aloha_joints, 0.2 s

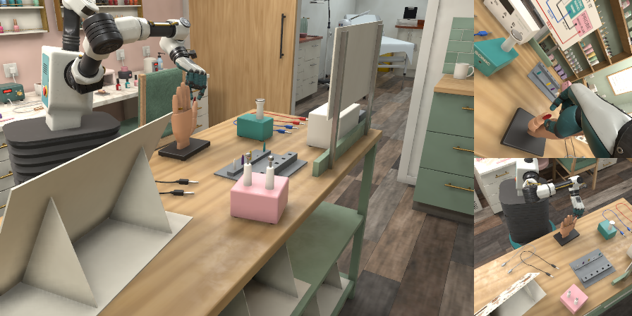R joints 20 122 114 -104 98 -100, 350 -483 180, -20 -25 -95, 40 -90 15, 10, tips 15 29 125, 15 65 125, 6 43 69, -10 40 63, -22 40 57. Torso joints 203. Base. Camera -288 -1712 503, 51 77 -38, 83 -55 1
[0.346, 2.132, 1.993, -1.813, 1.710, -1.748, 0.11, 0.015, 0.029, 0.125, 0.015, 0.065, 0.125, 0.006, 0.043, 0.069, -0.010, 0.040, 0.063, -0.022, 0.040, 0.057, 0.203, 0.000, 0.000, 0.000]

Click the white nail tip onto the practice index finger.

[0.305, 2.205, 1.913, -1.762, 1.634, -1.790, 0.10, 0.015, 0.029, 0.125, 0.015, 0.064, 0.126, 0.006, 0.043, 0.071, -0.010, 0.040, 0.065, -0.021, 0.040, 0.058, 0.203, 0.000, 0.000, 0.000]
